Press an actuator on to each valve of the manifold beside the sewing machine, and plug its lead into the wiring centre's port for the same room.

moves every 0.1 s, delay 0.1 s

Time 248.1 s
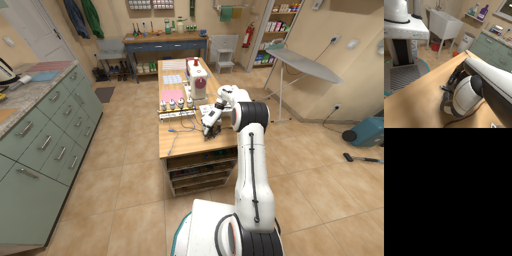C547 R537670389514597478416500445012t524543654i525590657m509561605r486557594l470556584e548571329

R501501499
R500502499
R500502499
R501502499
R501503499
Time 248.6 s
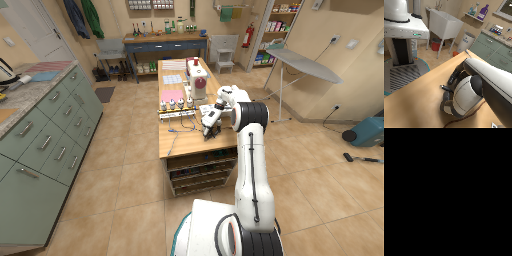C547 R536671389514597478416500445012t524543654i525590657m509561605r486557594l470556584e548572329

R501499499
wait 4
Ri500500499
Rt500504500i500496499
Rt500505500i500495500
R501499500
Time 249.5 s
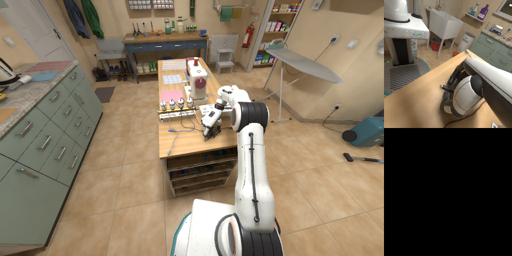C547 R537671389514597479416500445009t524545654i525589656m509561605r486557594l470556584e548572329

Rt500503500i501495500
Ri501495500
Rt500502500i501495500
Rt500503500i500495500
Rt500503500i500495500
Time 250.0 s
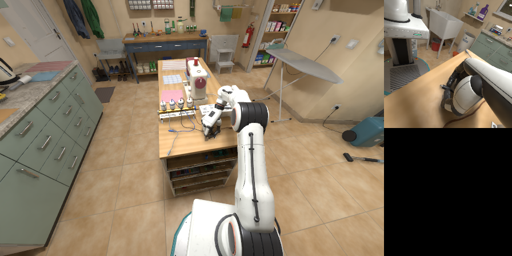C547 R537671389514597479416500445002t524549654i526582657m509561605r486557594l470556584e548572329

Rt500499500i500499500
Rt500501499i500498498m500500499r500500499
R500500498t501503498i501497497m500500496r500500496l501500496
R500501498m500500495
Rt500504499i500497499m500500495r500500496l501501496
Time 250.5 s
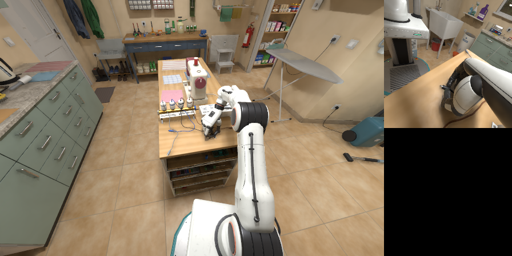C547 R537671389514597478416500445000t525550654i526579656m509562602r486557591l470556582e548572329

R501500499m500500495r500500496l501501496
Rm500500496r500500496
R501501499m500500496r500501496l500501497
Rm500500496r500501496l500501497
R501500499
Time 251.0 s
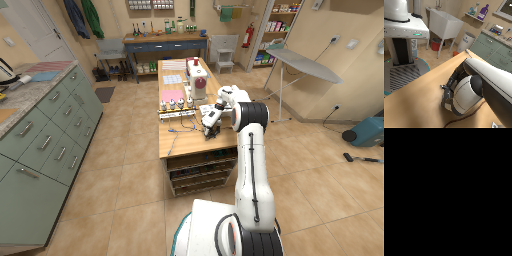C547 R537671389514597479416500445000t524551654i526579656m509562595r486557585l470557577e548572329

Rm500501497r499502498l500501498
hold
hold
R501496499m500501500r500501499
R501493498
R501490498
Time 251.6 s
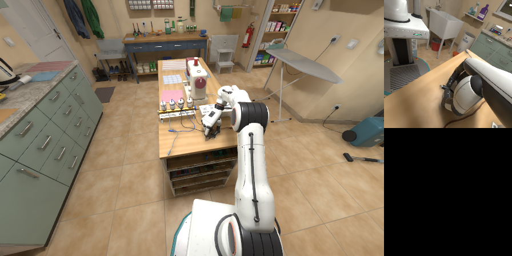C547 R537671389514597479416500445000t524551654i526579656m509563592r486559582l469559574e548572329

R501489499
R500487502502501501500
R500486505504501502500
R499486508506500504500
R499488510509500506500
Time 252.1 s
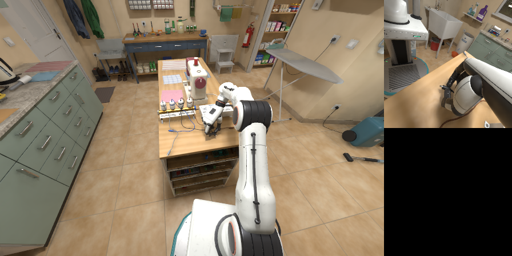C547 R537666389512597481416500446000t524551654i526580656m509563592r486560582l469559574e549568327

R499488512512500508500
R500488513513501508500
R501487515514501508500
R501487515514500509500
R500487514514500509500
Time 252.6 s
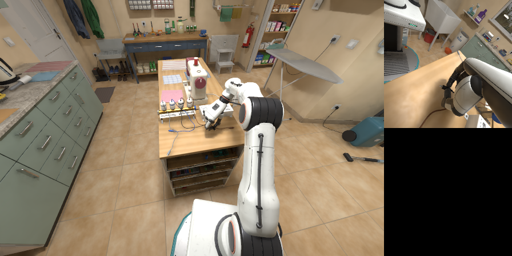C547 R535659399499600503415500447000t524551654i526580656m509563592r486560582l469559574e552562322

R499488513514501509500
R499488513514501509500
R500489515514501509500
R500489516514500509500
R499490515514500509500
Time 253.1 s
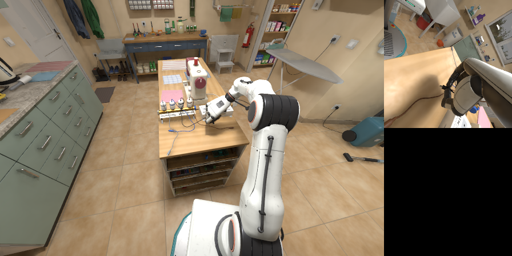C547 R534652408483594528415500448000t524551654i526580656m509563592r486560582l469559574e555556316

R500490515514501508500
R500490514513501508500
R499490515513500509500
R497491517514500509500
R496494517514501509500
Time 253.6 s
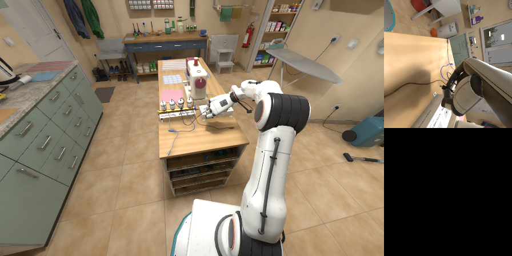C547 R533647417470582548414499448000t524551654i526580656m509563592r486560582l469559574e558554314

R495496518514501509500
R495499518514500509500
R495501519514501509500
R495502519514501509500
R495501520514500508500
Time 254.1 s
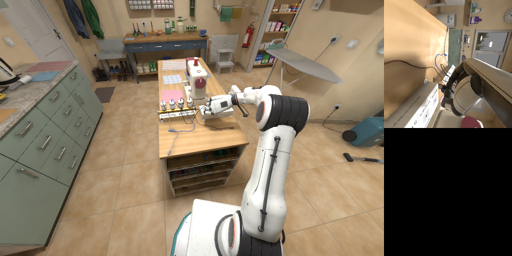C547 R530644429458561567414498448000t524551654i526580656m509563592r486560582l469559574e560557316

R494501521514501508500
R493502521514501509500
R493504519513501508500
R494507518511501507500
R495508515508500505500
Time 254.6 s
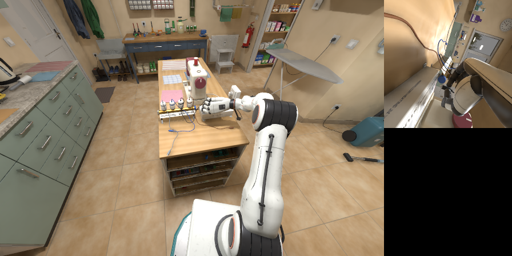C547 R526645443451534581414498449000t524551654i526579656m509563592r486560582l469559574e562566323

R496508511
R498504505
hold
hold
R500498499
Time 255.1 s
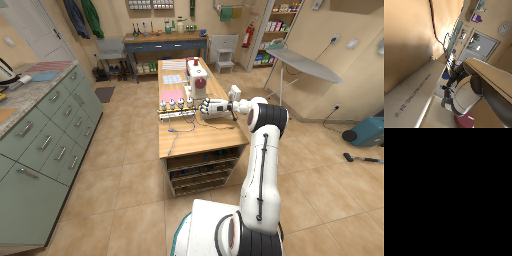C547 R524648448450526583414497449000t524551654i526579656m509563592r486560582l469559574e563573327

hold
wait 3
R500498499
Rt501504498
hold
hold
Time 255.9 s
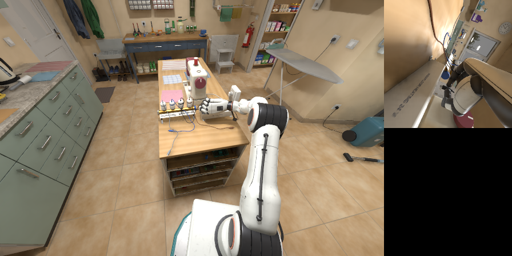C547 R523647448450526583414497449000t524551654i526579656m509563592r486560582l469559574e563572327

R501501498
R501503497
R502503496
R502502497
hold
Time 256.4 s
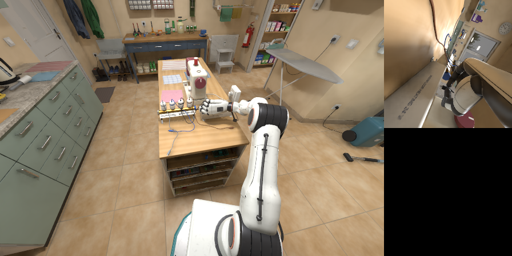C547 R524649447450526583414497449000t524552654i526579656m509563592r486560582l469559574e563572327

R500500498
hold
hold
hold
R499499500
R498499500
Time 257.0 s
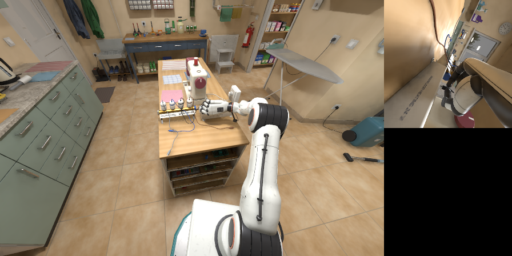C547 R524649447450526583414497449000t524552654i526579656m509563592r486560582l469559574e563572327

hold
R499500499
hold
R500501498
hold
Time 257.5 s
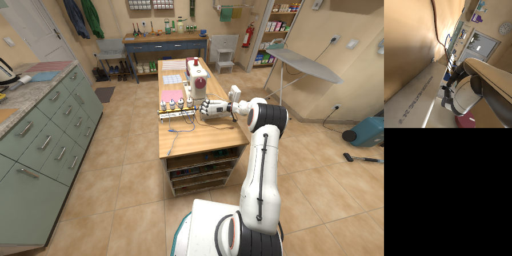C547 R523649447450526583414497449000t524552654i526579656m509563592r486560582l469559574e563573328

R501500499
R500501499
R500501499
R500501499
R500499499
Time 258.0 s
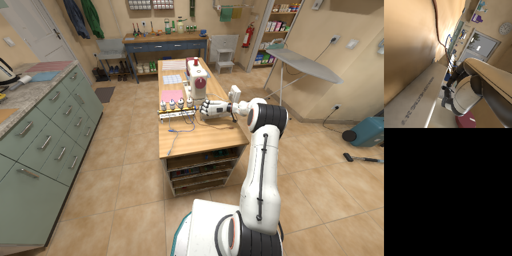C547 R523650447450526583414497449000t524552654i526580656m509563592r486560582l469559574e563573328

hold
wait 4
Rt501504499i501494498
R501499499t501506498i501493497
R501500500m500500499r500501498l500500499
Rt501507497i501492496m500500498l500501499
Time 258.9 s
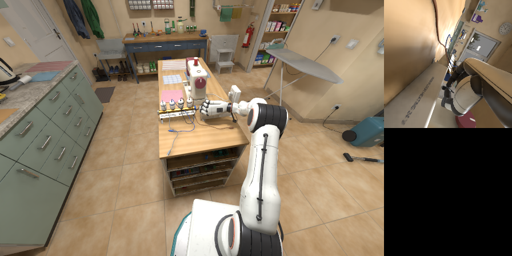C547 R523650447450526583414498449000t524552654i526579657m509563592r486560582l469559574e563573328

R500501499l500501499
R500502498t502509496i502491495
Rt502511496i502489495m500501499r499501499
R500502499t502512495i502488494
R500503499t503514494i503487493
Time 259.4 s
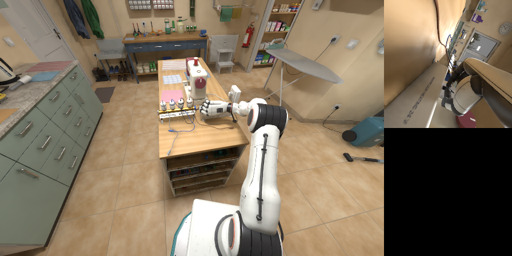C547 R524650447450526583414498449000t524552654i526578657m509564589r486561580l469560573e563573328

R500503499t503515492i503485491
R500503499t503516492i503484491l501500499
R499504499
R499505499
R499506499
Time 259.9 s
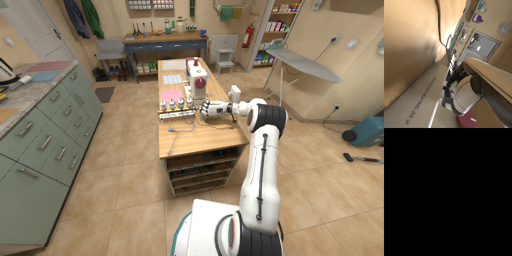C547 R523651447450526583414498449000t523553654i526578657m509564589r485561580l469560572e563574328

hold
hold
hold
R500505498t505518490i504481488
R500506498t505519490
hold
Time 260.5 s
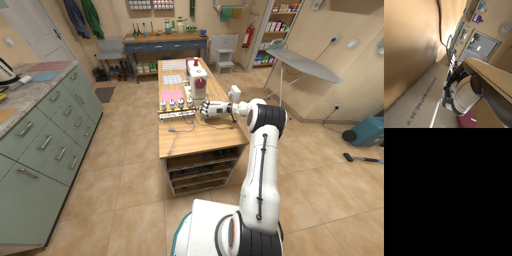C547 R524651448450526583414498449000t522553654i526578657m509564589r485561579l469560572e563574329

R499507499t506519490
R499508499
R500508498
R500509498
R500509498
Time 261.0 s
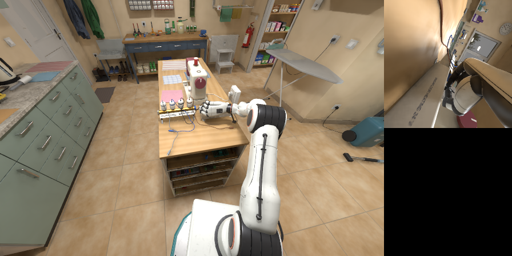C547 R524652448450525583414498449000t522553654i526578657m509564589r485561579l469560572e563574329

R499507498
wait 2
R499505498
R499503498t507517491i503483490
R499502498t507516492i503485491
R499500499t506515493
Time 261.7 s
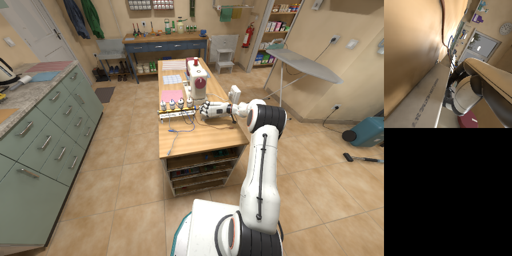C547 R524652447450526583414498449000t523553654i527578657m509564589r485561579l469560572e563574329

R499499499i500486492
R500498498t504514493
R500496499t505514493i501487493
R499494499i503488493
Rt504514493
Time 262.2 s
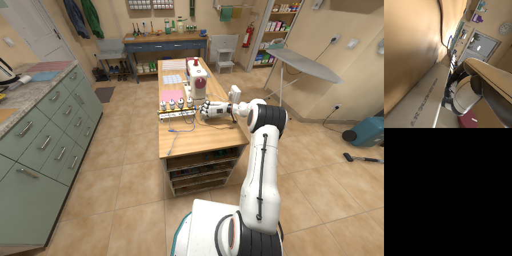C547 R524652447450526583414497449000t525552655i526578657m509564589r485561579l469560572e563574328

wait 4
R500499499
hold
hold
hold
R500499499
hold
hold
hold
Rt501510495i500491495
Rt501503499i500497499l500500501
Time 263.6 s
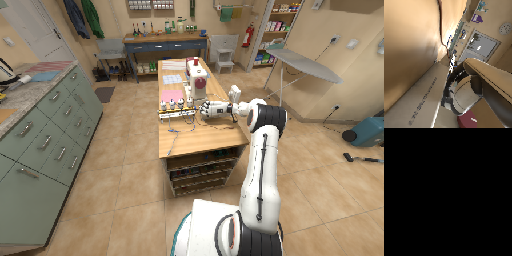C547 R524652447450526583414498449000t526552655i528578657m509564589r485561579l469560572e563574328

Rt500499500i500501500l500500501
Rt501499500i501502500l501500500
Rt500498500i500502500l501500499
Rt500497500i500503500
Rt499493501i499508500m500499503r500499502l500499502
Rt499491500i498510500m500498509r501496505l501497504
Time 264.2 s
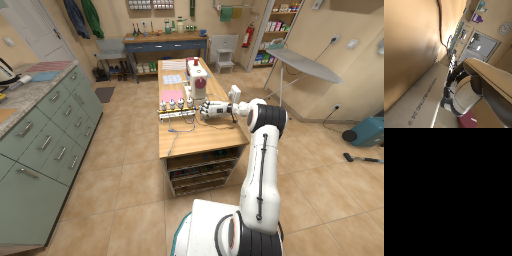C547 R524651447450526583414497449002t526549655i528580657m509564589r485561579l469560572e563574328

Rt499495499m500497511r500497509l501497508
Rt499499499i498503499m500499510r500500506l501499505
Rm500500507r500500504l501500502
Rr500500503l500500502
Rm499500503
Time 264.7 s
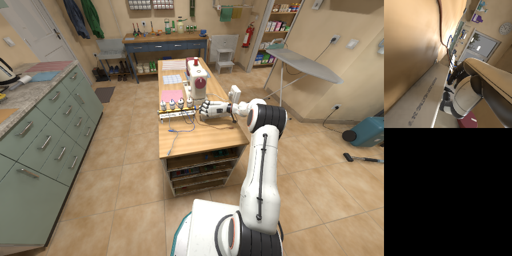C547 R524652447450526583414497449012t524543654i525590656m509562603r486558588l469557579e563574328

Rr500500503l500500502
Rr500500503l501500502
Rl501500502
Rr500499502l500500502
R501498497l500499502
R504494491
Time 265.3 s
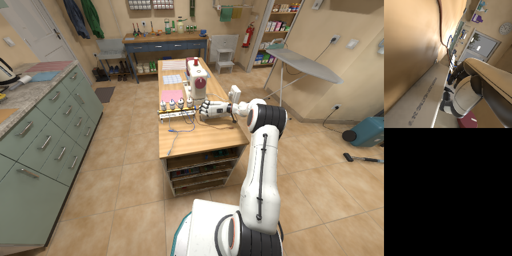C547 R524652447450526583414497449012t524543654i525590656m508561605r486558593l470556583e563574328

R507489484
R509485476498501500500
R508485471495502500500
R503488471491503499500
R496491473487505499500
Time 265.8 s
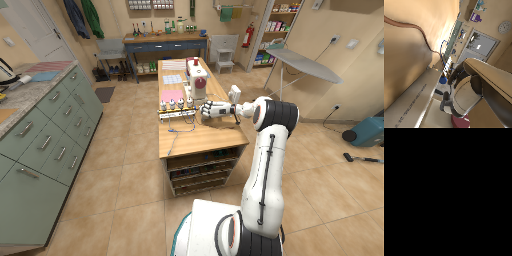C547 R527647439451527583413496450012t524543654i525590656m508561605r486557594l469555584e564564321

R491492474486506499500
R490492473486505498500
R491492472485505498500
R491492472485506499500
R491493474486506499500
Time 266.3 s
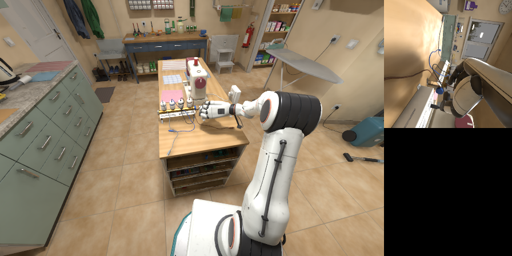C547 R524644425460547579409488461012t524543654i525590656m508561605r486557594l469555584e558550308

R492493475485505499500
R493493475485505499500
R492493474486506498500
R492492474486506498500
R492491476486505499500
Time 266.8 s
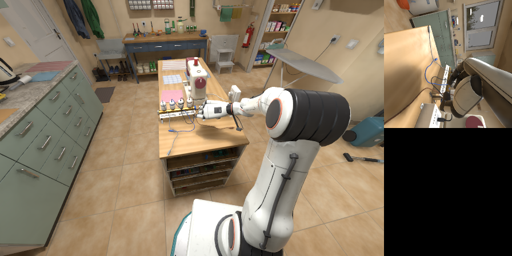C547 R520641409471570565404481478012t524543654i525590656m508561605r486557594l469555584e553540295

R491492476485506499500
R487496475485506499500
R482501475486506499500
R476506476486505499500
R473508477486505499500
